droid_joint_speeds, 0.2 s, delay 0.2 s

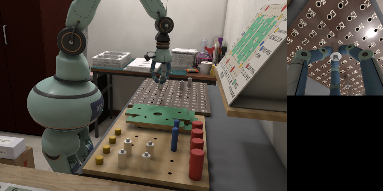R joints -17 16 126 -3 34 -88, 367 111 990, 1 -1 -100, -31 95 -1, 15, tips 0 -15 146, 15 8 146, -13 7 146. Torso joints 320. Base. Camera 500 -1054 1311, -17 93 -32, 98 19 3

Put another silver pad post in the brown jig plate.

[-0.47, 0.25, -0.39, -0.04, 0.15, 0.50, 0.84, 0.000, 0.000, 0.000, 0.000, 0.000, 0.000, 0.000, 0.000, 0.000, 0.000, 0.000, 0.000, 0.00]
